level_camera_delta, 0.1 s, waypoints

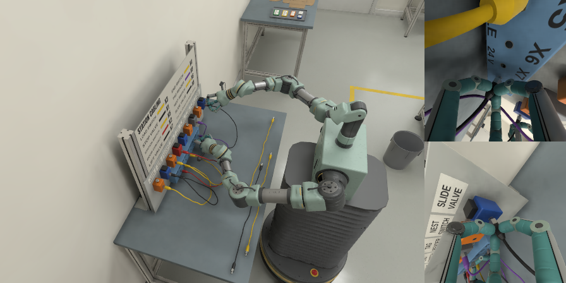R -60 1126 1289, -78 61 16, 60 79 -12, 11, tips 0 -9 132, 14 7 132, -13 7 132. L -118 1242 1114, -55 39 74, -77 -58 -27, 9, tips 0 6 129, 14 -7 133, -14 -6 133. Base. Camera 1299, -3 75 67, 100 3 0

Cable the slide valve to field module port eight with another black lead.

R497499501501502505489t500500500i484495489m515496490 L497500500500495500491t500496498i487507491m513506491 B500500500
